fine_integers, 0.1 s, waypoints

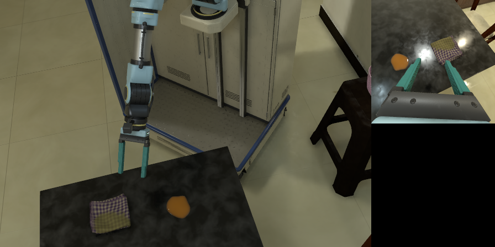R 328 -847 869, 23 -63 -74, -94 -33 -1, 64. Camera 951 -1267 1950, -42 47 -77, 82 56 -10
32842,-84716,86893,21232,-15047,8206,6400

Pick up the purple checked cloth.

29230,-89058,85588,19806,-16300,7640,6400
